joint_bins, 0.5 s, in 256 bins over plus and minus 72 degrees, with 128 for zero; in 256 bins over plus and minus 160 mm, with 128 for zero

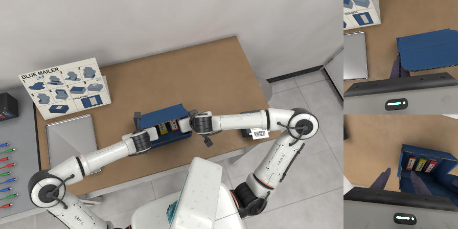R joints 142 40 -121 126 -81 68 78, 434 -158 154, 43 -1 -91, -1 100 -1, 72. L joints 136 22 -115 117 -79 67 87, 441 64 149, 42 0 -91, -3 -100 -2, 2. Torso joints 305. Base. Camera 97 40 1181, 35 -12 -93, -31 -95 1

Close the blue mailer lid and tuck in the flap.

138 151 131 133 136 142 110 144 128 128 128 128 128 128 128 0 128 128 128 128
